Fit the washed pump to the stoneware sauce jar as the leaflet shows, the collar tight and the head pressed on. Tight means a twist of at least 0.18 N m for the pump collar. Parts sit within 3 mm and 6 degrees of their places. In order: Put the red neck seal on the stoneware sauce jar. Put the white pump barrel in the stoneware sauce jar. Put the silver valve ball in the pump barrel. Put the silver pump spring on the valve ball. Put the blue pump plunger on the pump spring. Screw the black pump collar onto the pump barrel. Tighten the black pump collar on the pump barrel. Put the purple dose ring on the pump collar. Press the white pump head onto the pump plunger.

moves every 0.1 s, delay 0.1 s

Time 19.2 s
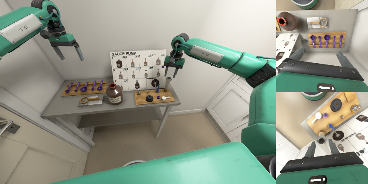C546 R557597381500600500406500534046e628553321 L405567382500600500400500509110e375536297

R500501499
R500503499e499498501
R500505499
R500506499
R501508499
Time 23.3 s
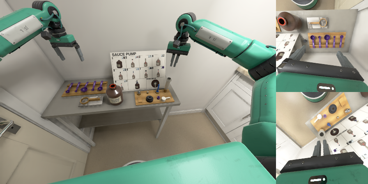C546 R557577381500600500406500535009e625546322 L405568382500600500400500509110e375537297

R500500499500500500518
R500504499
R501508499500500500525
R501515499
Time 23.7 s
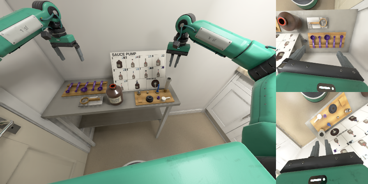C546 R557578381500600499406500535027e625546322 L405568382500600500400500509110e375537297

R501520499501500500509
R501524499
R501527498500500500506
R502527499
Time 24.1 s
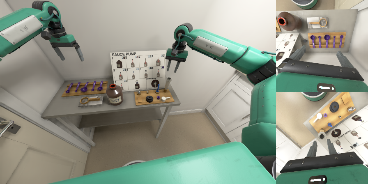C546 R557588381500600500406500535042e627550321 L405568382500600500400500509110e375537297

R502527500
R501525500
R500522499
R499517498
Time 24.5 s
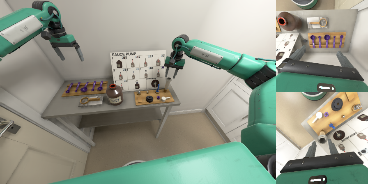C546 R558600381500600500406500535042e628555321 L405568382500600500400500509110e375537297

R499512498
R499506498
hold
R500500499
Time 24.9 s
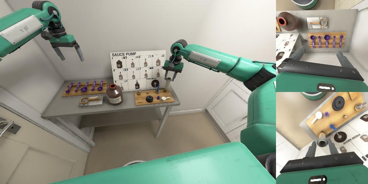C546 R558605381500600500406500535042e629557320 L405568382500600500400500509110e375537297

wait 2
R500499499
R500499500500500500492
R499498500
R499499499500500499492
R500499499500500499492
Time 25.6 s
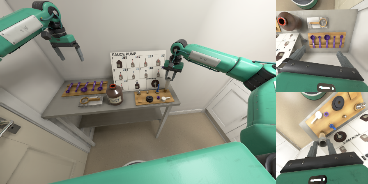C546 R558604382499600500406500535034e628557321 L405568382500600500400500509110e375537297

R500499499500500500492
R500499499500500500492
hold
hold
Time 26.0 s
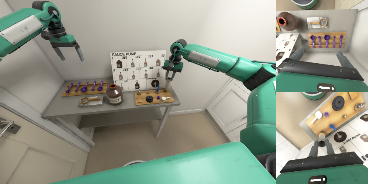C546 R558604382500600500406500534027e628557321 L405568382500600500400500509110e375537297

hold
R500498499
R500497499
R500496499
R499496499
R499496499
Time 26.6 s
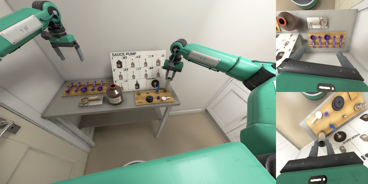C546 R558604382500600500406500534027e628557321 L405568382500600500400500509110e375537297

R500496499
hold
R500498499
hold
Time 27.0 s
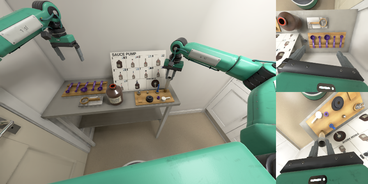C546 R558602382500600500406500535027e628556321 L405568382500600500400500509110e375537297

hold
R500498498
R500496498
R499494499
R499493499e497494502
R500493499
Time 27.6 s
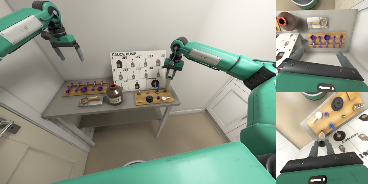C546 R557601382500600500406500534027e628556321 L405568382500600500400500509110e375537297

R500493499
R500493499
R500493499
R500493499
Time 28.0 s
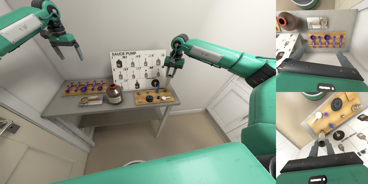C546 R557598382500600500406500535027e628553321 L405567382500600500400500509110e375536297

R500493498
R500494498
R500494498
R500494498
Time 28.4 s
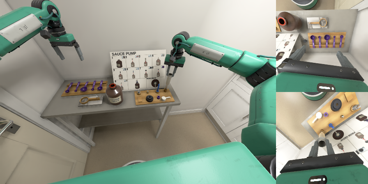C546 R558595382500600500406500534027e628552321 L405567382500600500400500509110e375536297

R500495499
hold
hold
hold
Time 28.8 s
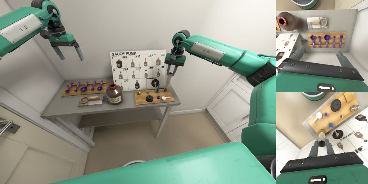C546 R558594382500600500406500534027e627552321 L405567382500600500400500509110e375536297

R500492499
R500484499
R500476499
R499471499
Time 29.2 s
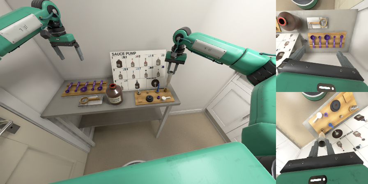C546 R558589382500600500406500534027e627551321 L405567382500600500400500509110e375536297

R498466498
R496464498
R488469496
R479476494e486482508
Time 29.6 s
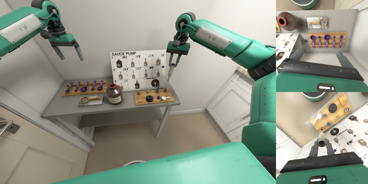C546 R556575382500600500406500535027e625546322 L405567382500600500400500509110e375536297

R471481492e483476508
R467484490
R464486490
R464487491e476485511
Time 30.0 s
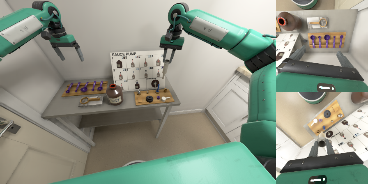C546 R544568378501600500406501534027e618538326 L405568382500600500400500509110e375537297

R465488491e476479508
R465489491e475483509
R464493491e474491511
R462497492e472495512
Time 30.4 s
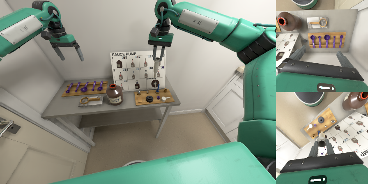C546 R528564375501600500406501535027e608531330 L405568382500600500400500509110e375537297

R462500492e472497511
R463501491e471497510
R463500490
R463498491
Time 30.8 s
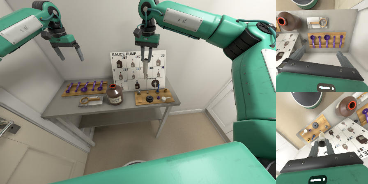C546 R511564372501600500406501535027e596528334 L405568382500600500400500509110e375537297

R462499492
R463500492
R463499492
R463499492
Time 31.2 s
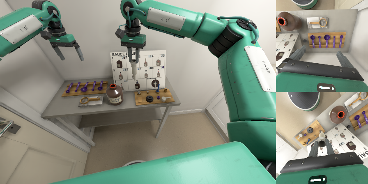C546 R495564369501600500406501535027e583527338 L405568382500600500400500509110e375537297

R463499491
R463498490e466495501
R463499490
R464500491
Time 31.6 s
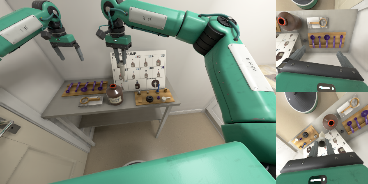C546 R480564366501600499406501534027e568525339 L405568382500600500400500509110e375537297

R467503492
R471505493
R480506494
R487505495
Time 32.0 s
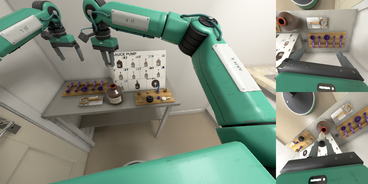C546 R465565363501600500406501535027e554525339 L405568382500600500400500509110e375537297

R495502497
hold
R501499499
hold
hold
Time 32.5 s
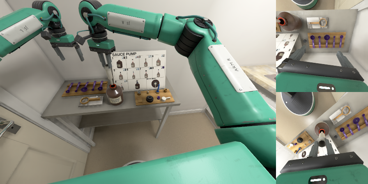C546 R461567362500600500406500535027e550526339 L405568382500600500400500509110e375537297

hold
R503499499
hold
hold
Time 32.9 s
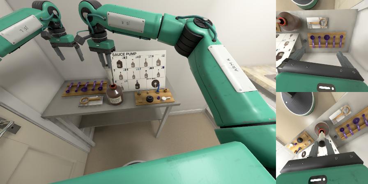C546 R461567362500600500406500534027e551526339 L405568382500600500400500509110e375537297

R502499498
hold
hold
R502501499
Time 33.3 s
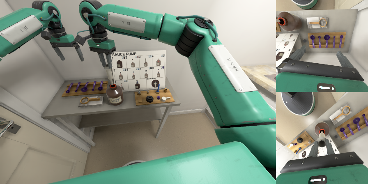C546 R462567362500600500406500534027e551526339 L405568382500600500400500509110e375537297

R502505499
R501509499
R501512499
R501514499
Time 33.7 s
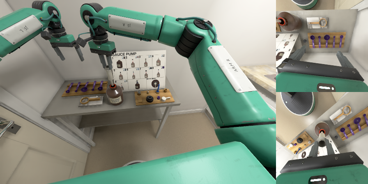C546 R462569362500600500406500534027e551527339 L405568382500600500400500509110e375537297

R501516499
R501515499
R502513498
R502510499
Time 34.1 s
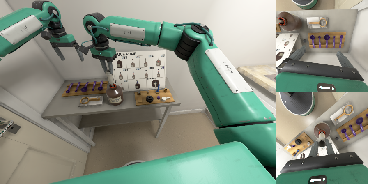C546 R461576362500600500406500535027e552530340 L405568382500600500400500509110e375537297

R502506500
R502502500
R501500499
hold
